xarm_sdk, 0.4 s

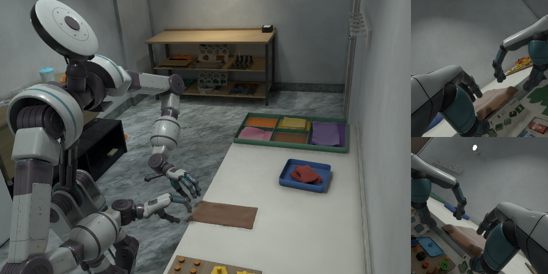R 411 -2 27, 65 27 -71, 66 26 71, 53, tips 21 21 153, 30 95 154, 6 95 155. L 424 122 26, 60 -37 -71, -60 37 -71, 53, tips 21 -21 153, 30 -95 154, 6 -95 154. Base. Camera 832 -1206 1024, -21 87 -45, 98 20 -7
right.set_servo_cartesian([411.4, -2.2, 26.9, 135.1, -0.2, 111.9])
right.set_gripper_position(381)
right.move_thumb(20.9, 21.4, 153.1)
right.move_index(29.8, 95.0, 154.4)
right.move_middle(5.7, 95.1, 154.7)
left.set_servo_cartesian([423.5, 122.2, 26.5, -135.0, -0.1, -121.9])
left.set_gripper_position(378)
left.move_thumb(20.9, -21.3, 153.2)
left.move_index(30.0, -94.5, 154.3)
left.move_middle(5.7, -94.7, 154.4)
base.move(0.0, 0.0, 0.0)

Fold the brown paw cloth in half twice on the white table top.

right.set_servo_cartesian([411.9, -1.3, 24.7, 135.0, -0.3, 112.0])
right.move_thumb(21.0, 21.2, 153.1)
right.move_index(29.8, 95.1, 154.4)
right.move_middle(5.7, 94.7, 154.7)
left.set_servo_cartesian([423.0, 120.2, 23.8, -134.9, 0.0, -121.8])
left.set_gripper_position(380)
left.move_thumb(21.0, -21.1, 153.2)
left.move_index(30.0, -95.1, 154.3)
left.move_middle(5.7, -94.8, 154.4)
base.move(0.0, 0.1, 0.0)
